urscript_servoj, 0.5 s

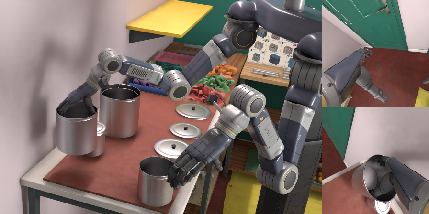R joints 7 50 -18 62 4 -80 19, 665 -198 227, -9 1 -100, 98 -17 -9, 96, tips 10 0 124, 21 116 117, 4 112 120, -12 116 115, -27 112 97. L joints 34 27 -17 119 12 -107 2, 456 301 301, 0 0 -100, -98 -19 0, 96, tips 15 29 113, 21 -123 113, 4 -123 114, -13 -124 111, -29 -119 91. Torso joints 729. Base. Camera 896 1106 910, -34 -84 -42, -94 33 9
servoj([0.1280, 0.8746, -0.3125, 1.0879, 0.0707, -1.4020, 0.3232]) # right
rq_move(0) # right
set_thumb([0.010, 0.000, 0.124]) # right
set_index([0.021, 0.116, 0.117]) # right
set_middle([0.004, 0.112, 0.120]) # right
set_ring([-0.012, 0.116, 0.115]) # right
set_little([-0.027, 0.112, 0.097]) # right
servoj([0.5865, 0.4723, -0.2944, 2.0699, 0.2017, -1.8651, 0.0364]) # left
rq_move(0) # left
set_thumb([0.015, 0.029, 0.113]) # left
set_index([0.021, -0.123, 0.113]) # left
set_middle([0.004, -0.123, 0.114]) # left
set_ring([-0.013, -0.124, 0.111]) # left
set_little([-0.029, -0.119, 0.091]) # left
set_torso([0.729])
set_base([0.000, 0.000, 0.0000])

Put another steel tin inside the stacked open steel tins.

servoj([0.2188, 0.8972, -0.2739, 1.3149, 0.0667, -1.6496, 0.2899]) # right
set_thumb([0.015, -0.027, 0.114]) # right
set_index([0.021, 0.119, 0.116]) # right
set_middle([0.004, 0.120, 0.116]) # right
set_ring([-0.013, 0.122, 0.112]) # right
set_little([-0.028, 0.117, 0.092]) # right
set_thumb([0.014, 0.030, 0.113]) # left
set_ring([-0.012, -0.123, 0.111]) # left
set_little([-0.029, -0.120, 0.089]) # left
